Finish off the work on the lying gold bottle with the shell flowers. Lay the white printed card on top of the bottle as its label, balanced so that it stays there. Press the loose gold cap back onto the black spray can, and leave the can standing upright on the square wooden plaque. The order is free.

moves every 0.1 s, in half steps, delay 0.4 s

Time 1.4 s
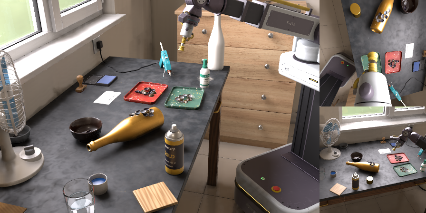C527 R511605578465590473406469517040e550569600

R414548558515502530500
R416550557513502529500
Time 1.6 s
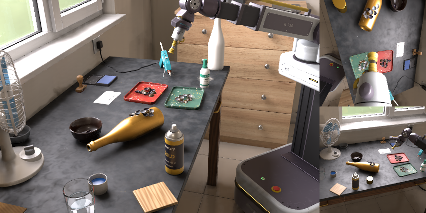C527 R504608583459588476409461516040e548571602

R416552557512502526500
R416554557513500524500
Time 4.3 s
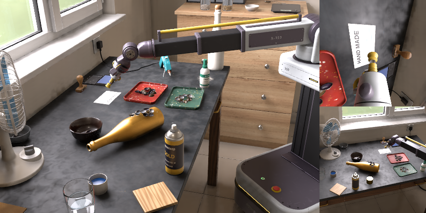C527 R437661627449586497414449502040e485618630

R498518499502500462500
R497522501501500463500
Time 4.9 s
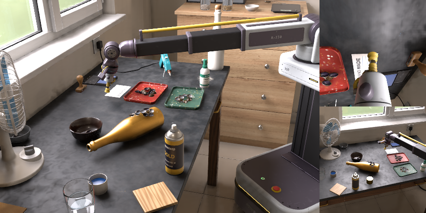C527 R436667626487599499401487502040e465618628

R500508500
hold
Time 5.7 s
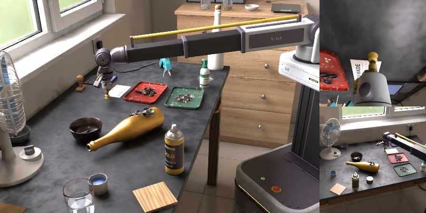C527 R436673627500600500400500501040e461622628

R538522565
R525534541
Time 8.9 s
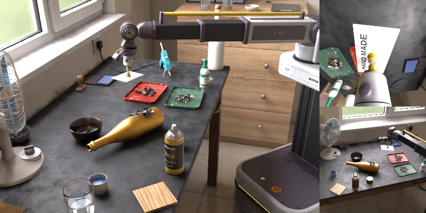C527 R463641607491599493403493524000e490595616

R548496401492516505500
R548502401492514505500
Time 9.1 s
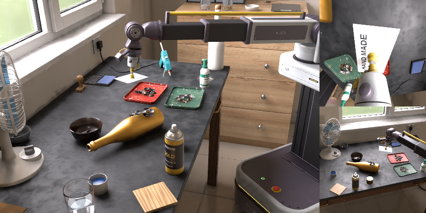C527 R468639596489599490405493531000e496593609

R546508404492512502500
R545516406495508501500
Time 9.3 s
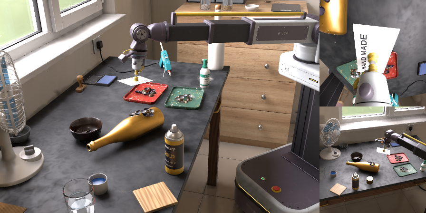C527 R473638586487598488408492538000e502592600

R537524420497506501500
R525530443
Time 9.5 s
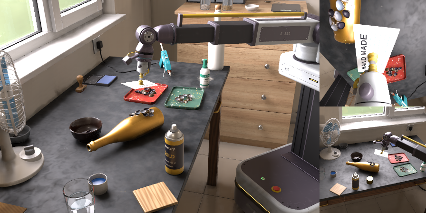C527 R478637575484598486410491543000e508592592

R514526469
R507516488
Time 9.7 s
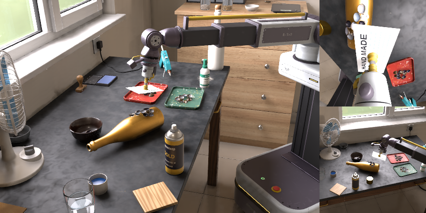C527 R483638565483597484412492547000e513593584

hold
hold
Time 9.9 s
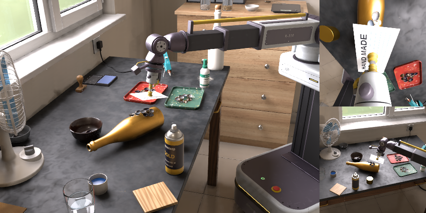C527 R486641557482597484413492549000e517595576

hold
R499502502
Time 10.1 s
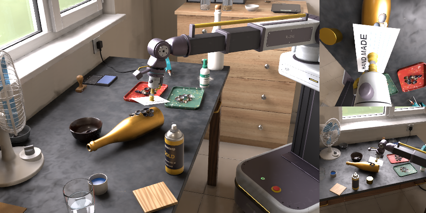C527 R488644555482597484413492549000e519598573

R499506502
R501510503
R501510503
R501512503
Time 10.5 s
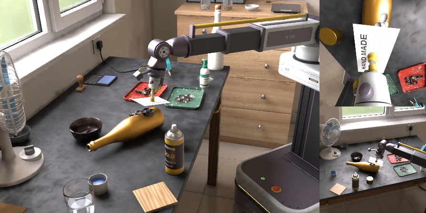C527 R488644555482597484413492549000e519598573

R502512501
R502512501
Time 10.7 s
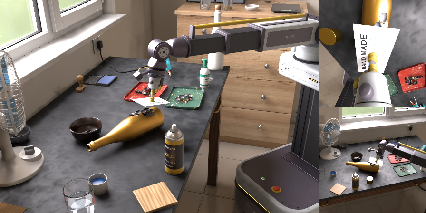C527 R488645555482597484413492549000e519599573

R500512500
R500512500
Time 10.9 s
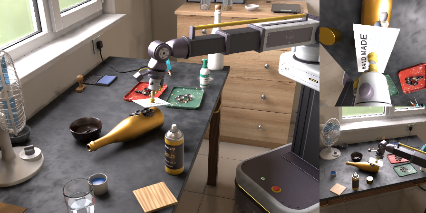C527 R488646555482597484413492549000e519600573

R500512500
R500512500499500502500
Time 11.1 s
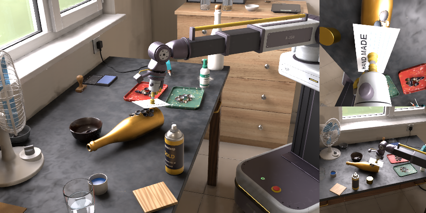C527 R488647555482597484413492549000e519601574

R500512500
R500510500
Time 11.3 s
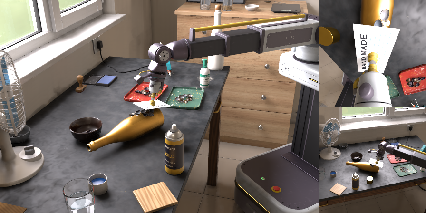C527 R488648555482597484413492549000e519602574

R500508500
R500500500
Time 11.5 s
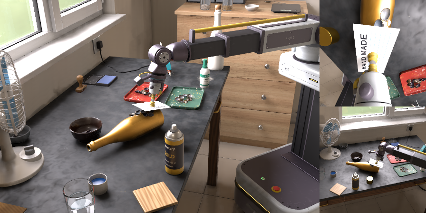C527 R488650555482597484413492549000e519603574

hold
hold
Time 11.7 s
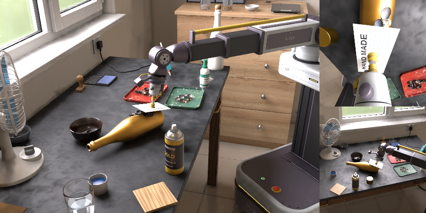C527 R488651555482597484413492549000e519604574

hold
hold
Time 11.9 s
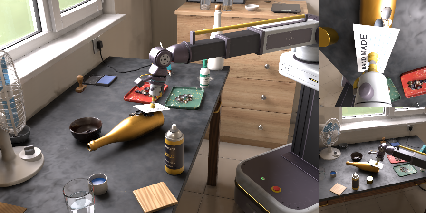C527 R488651555481597483413492549000e520605574

hold
R498500499500500500530
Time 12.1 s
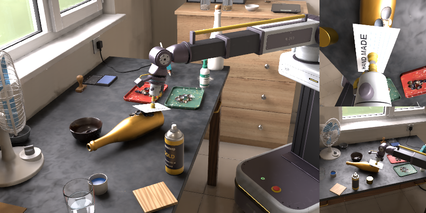C527 R488651555482597484413492549000e520605574

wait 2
R500500500
hold
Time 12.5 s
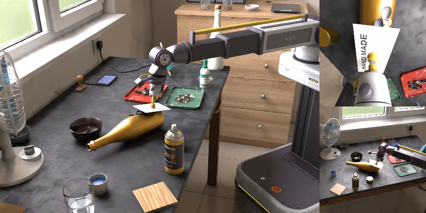C527 R488651555482597484413492549000e520605574

hold
hold
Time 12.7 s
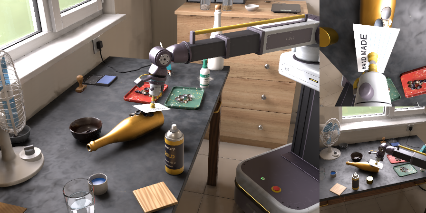C527 R488651555482597484413492549000e519605574

R500500500
R500492500
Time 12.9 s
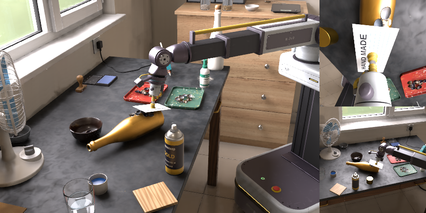C527 R488651555482597484413492549040e519605574

R500476500
R502458497499498502500
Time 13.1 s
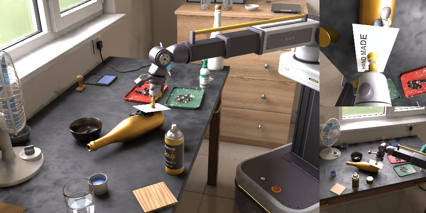C527 R488651555482597484413492549040e519605574

R510438487496498507500
R523436474490496513500
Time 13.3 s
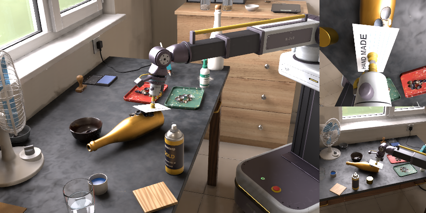C527 R488651555482597484413492549040e519604574

R536456456484496523500
R542482446482494529500
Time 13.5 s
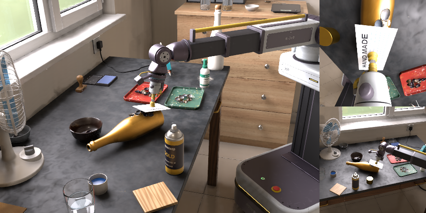C527 R488648555481597484413492549040e519603574

R545498445481494531500
R543506449480494532500
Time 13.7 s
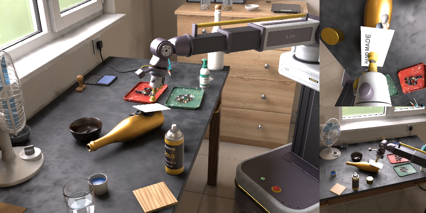C527 R490639552477595480413489547040e523595573

R540512449480494532500
R541516448483494532500
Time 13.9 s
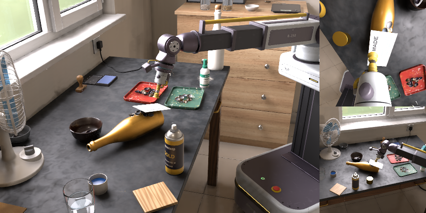C527 R493637548471592475413485547040e527594572

R546520444484494530500
R545522445484496526500
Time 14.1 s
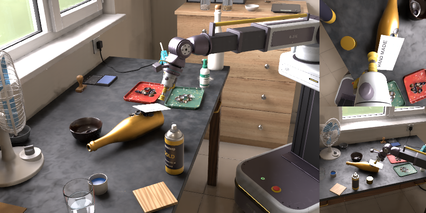C527 R498637543461587469414478546040e536596570

R537520455489498519500
R527516467494498510500
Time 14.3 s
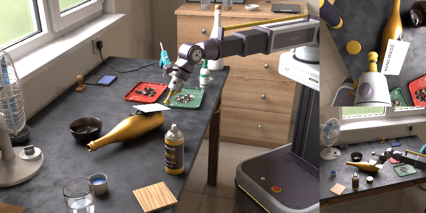C527 R503639536450577461417469546040e549603568

R513508482
hold
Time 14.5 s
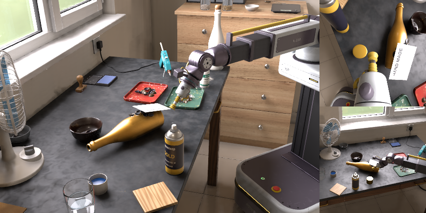C527 R507641531445571457419465546040e553605567

hold
hold
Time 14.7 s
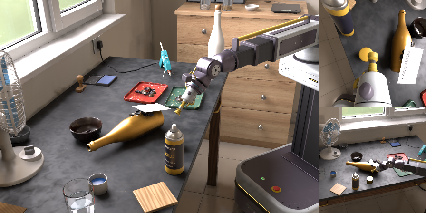C527 R511643527441566454421462547040e558610564

R498506499506500494500
R495514497510500487500
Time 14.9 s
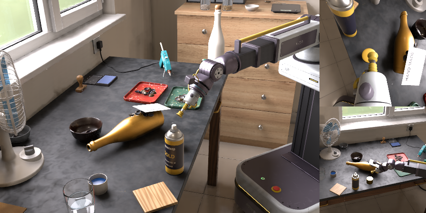C527 R512644525440566454421461547040e560611563

R491520495515500479500
R493520496520500475500
R493520496522500471500
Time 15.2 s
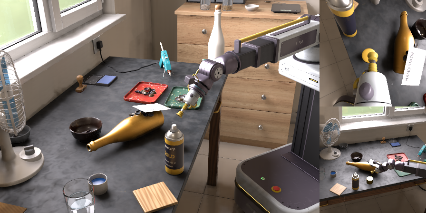C527 R512644525441566454421461547040e560611563

R495520497522500471500
R497518498522500471500
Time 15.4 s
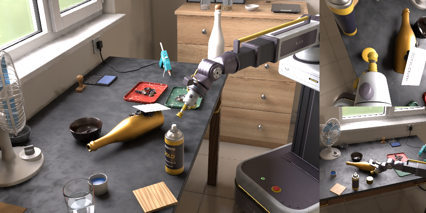C527 R511646525445571457418464545040e556610560

R498518499524500472500
R497518498525500471500
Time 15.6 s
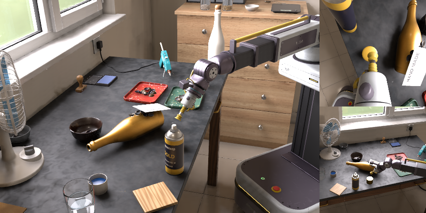C527 R510647524450577461416468543040e554609558

R497518498523500470500
R498520499523500470500
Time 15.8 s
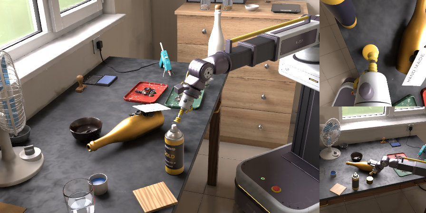C527 R510649524459585468413473541040e550608555

R498522499522500471500
R498524499521500473500
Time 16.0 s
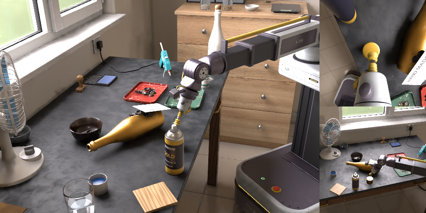C527 R510652524470593477410480538040e543607549

R498526499520500475500
R500534500512500484500
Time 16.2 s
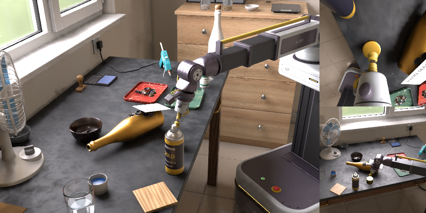C527 R509654524481597485408487537040e537607545

R500536500
R502524501
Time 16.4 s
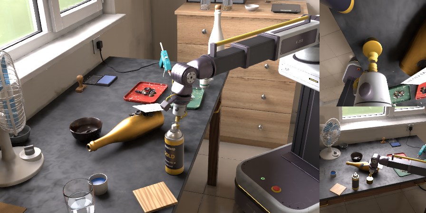C527 R509656524488599491407492536040e535608543

hold
hold
